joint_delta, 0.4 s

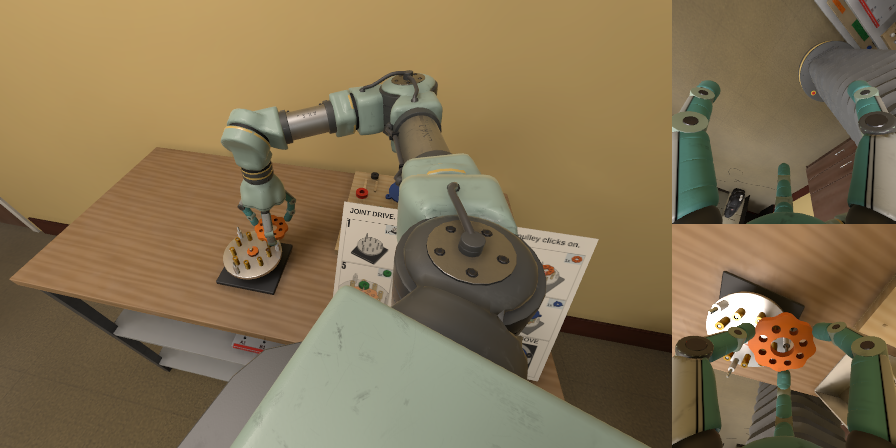R joints 83 67 -92 111 -127 100 1, 432 -369 119, 0 0 -100, -97 -22 0, 71, tips 0 -44 146, 38 22 146, -38 22 147. L joints 112 60 -75 122 -119 146 -79, 346 292 383, 0 0 -100, 0 -100 0, 142, tips 0 82 147, 71 -41 147, -71 -41 147. Torso joints 442. Base. Head -58 48. Camera 67 -67 626, 35 -57 -74, -85 -53 0

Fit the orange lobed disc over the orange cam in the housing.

R476414503468485488496485t500504500i495496500m506497499 L497501502503501498503500 T502 B500500500 E500500
